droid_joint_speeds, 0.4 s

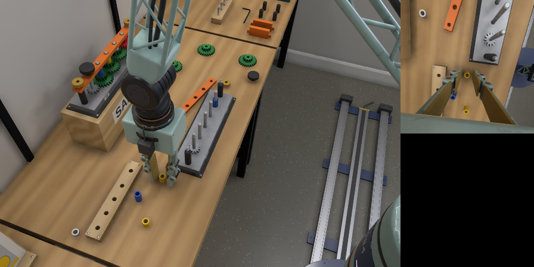R joints 2 44 123 0 14 88, 663 -23 28, 0 0 -100, -100 0 0, 36. Torso joints 155. Camera 379 448 878, 22 -58 -78, -94 -35 0

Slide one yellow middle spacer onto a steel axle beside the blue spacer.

[0.00, 0.00, 0.00, 0.00, 0.01, 0.00, 1.00, 0.000]
